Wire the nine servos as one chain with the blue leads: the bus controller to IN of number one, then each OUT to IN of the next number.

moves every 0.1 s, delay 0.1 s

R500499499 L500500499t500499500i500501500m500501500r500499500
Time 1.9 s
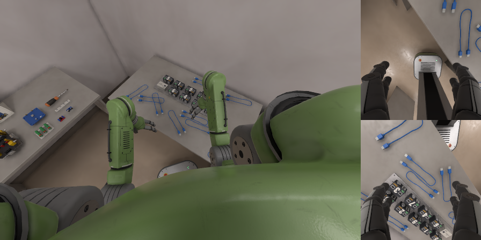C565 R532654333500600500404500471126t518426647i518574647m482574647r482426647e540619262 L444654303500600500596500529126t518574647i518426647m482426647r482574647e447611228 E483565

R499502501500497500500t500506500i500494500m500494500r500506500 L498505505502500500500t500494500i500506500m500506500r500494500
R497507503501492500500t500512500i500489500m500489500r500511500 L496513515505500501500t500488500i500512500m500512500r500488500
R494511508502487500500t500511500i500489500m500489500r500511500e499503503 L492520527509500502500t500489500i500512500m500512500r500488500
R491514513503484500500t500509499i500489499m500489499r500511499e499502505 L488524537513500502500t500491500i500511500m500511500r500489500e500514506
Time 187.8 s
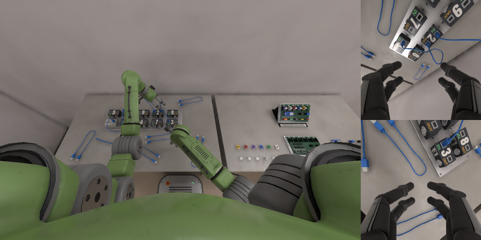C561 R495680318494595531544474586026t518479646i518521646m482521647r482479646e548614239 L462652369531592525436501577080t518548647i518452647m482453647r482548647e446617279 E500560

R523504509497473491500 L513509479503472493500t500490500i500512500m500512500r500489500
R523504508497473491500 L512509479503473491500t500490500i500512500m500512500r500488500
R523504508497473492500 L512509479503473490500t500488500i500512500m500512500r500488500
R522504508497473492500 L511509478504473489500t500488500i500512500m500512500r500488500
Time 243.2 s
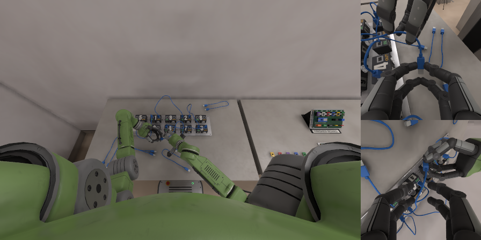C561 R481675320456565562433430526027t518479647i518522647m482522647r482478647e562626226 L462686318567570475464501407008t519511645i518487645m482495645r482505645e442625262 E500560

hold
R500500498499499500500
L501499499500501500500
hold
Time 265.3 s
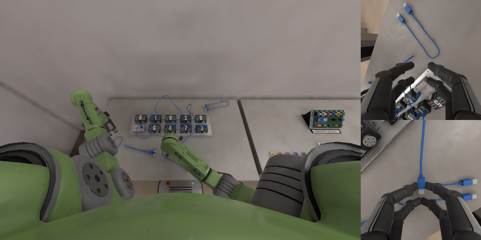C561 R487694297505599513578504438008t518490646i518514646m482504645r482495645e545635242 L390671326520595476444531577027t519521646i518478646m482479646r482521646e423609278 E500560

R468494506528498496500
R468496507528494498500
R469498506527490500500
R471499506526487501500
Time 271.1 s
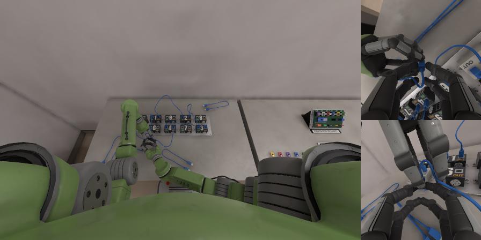C561 R442688313444535576583533546008t518490646i518514646m482504645r482495645e546640241 L446681320518596477444529577012t519515647i518488647m482490647r482510646e446614259 E500560

Lm500506500r500494500
Lm500506500
Lm500507499r500494500
Lt500494498i500509497m500511495r500490495
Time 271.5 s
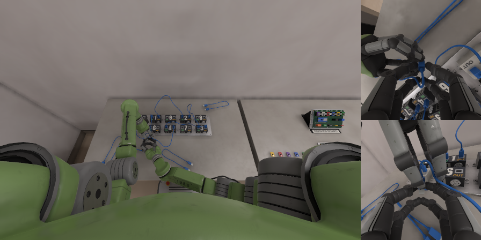C561 R442688313444535576583533546008t518490646i518514646m482504645r482495645e546640241 L446681320518596477444529577013t519515647i518487647m482493648r482506648e446614259 E500560

Lt500482492i500526487m500528483r500473484
Lt500499500i500502500m500506498r500494498
Lt500489495i500518491m500523487r500478488
Lt500477488i500532480m500538474r500463475
Lt500470482i500541470m500546462r500455463
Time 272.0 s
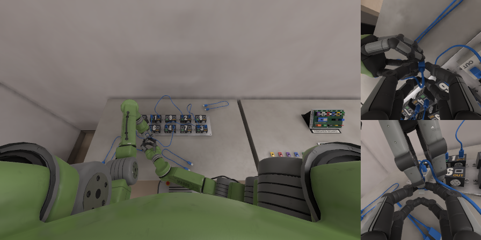C561 R442688313444535576583533546008t518490646i518514646m482504645r482495645e546640241 L446681320518596477444529577009t519514646i518489646m482494648r482505648e446614259 E500560

Lm500545463r500456464
hold
hold
hold
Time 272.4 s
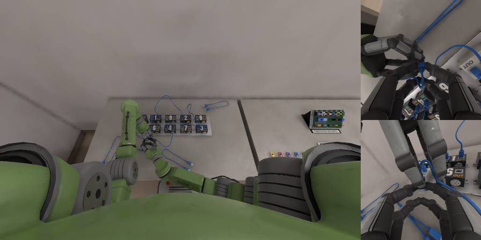C561 R442688313444535576583533546008t518490646i518514646m482504645r482495645e546640241 L446681320519596477444529577006t519512645i518490646m482495648r482504647e446614259 E500560

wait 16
Rt501524486i500464478m500470478r500531478
Rt501509495i500483492m500490493r500510493
Rt500495500i500501499m500510500r500490500
Rt500492501i500505501m500513502r500486502
Rt500493501i500506501r500488502
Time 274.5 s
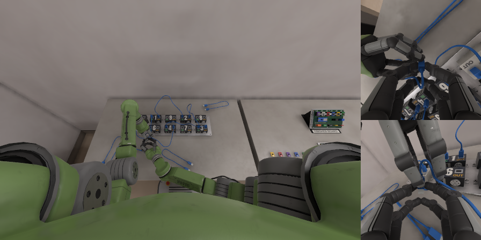C561 R442688313444535576583533546010t519487646i518514646m482506644r482494644e546640241 L446681320518596477444529577006t519512645i518490645m482495648r482504647e446614259 E500560

Rt500495501i500505501m500508502
Rt500499500i500503500
R501499499t500499500i500502500m500503500r500497500
R506496492t500498500i500504500m500504500r500496500
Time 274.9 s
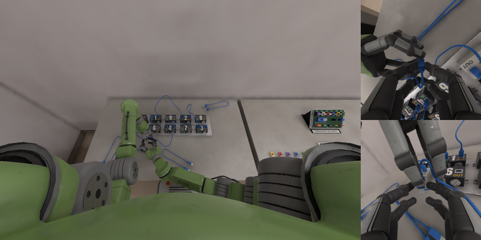C561 R442688313444535576583533546022t518481647i518519647m482518647r482482646e546640241 L446681320518596477444529577006t519512645i518490645m482495648r482504647e446614259 E500560

R513491483m500503500 L500499499
R522488475 L497495506502502498500
R529487472i500501500 L492489515505506496500
R530490480i500499500 L486484524507510495500
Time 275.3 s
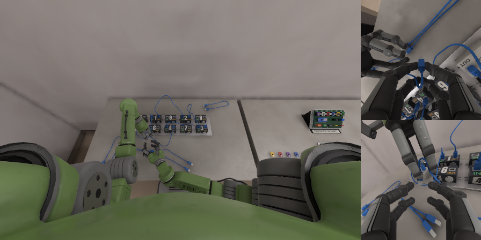C561 R449684305444535575583533546028t518479647i518523647m482521647r482478646e553639239 L445680323520596479447529579006t519512645i518490645m482495648r482504647e446614260 E500560

R526496492 L481482530508512494500
R516499499 L478484534509513494500
L477487536510513494500
L477493536510513494500
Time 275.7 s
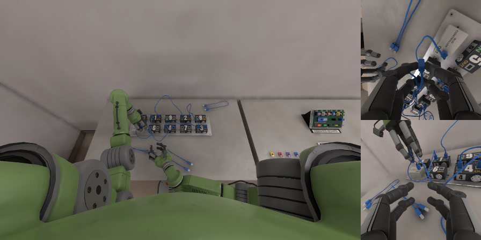C561 R458682302444535575583533546027t518479647i518522647m482521647r482478646e564637237 L436673337526596486465523591006t519512645i518490645m482495648r482504647e441612269 E500560

L477498536511513494500
L477502536512513495500
L477505535512513496500
L478510534512513496500
